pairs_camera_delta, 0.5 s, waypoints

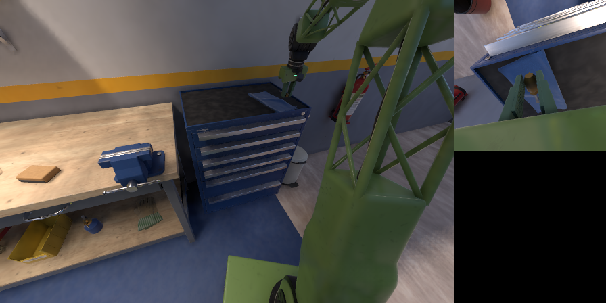R 293 -275 758, 2 65 76, -96 21 -16, 22. Base. Head 8 42. Camera 1343, 0 -74 -67

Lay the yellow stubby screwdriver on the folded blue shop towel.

position x=-1 y=-1 z=+82 rotation rx=+3.3 ry=-6.0 rz=-6.5 grip=-9 | base forward=+0 left=+0 turn_left=+0.0 | head pan=+0.1 tilt=+0.0
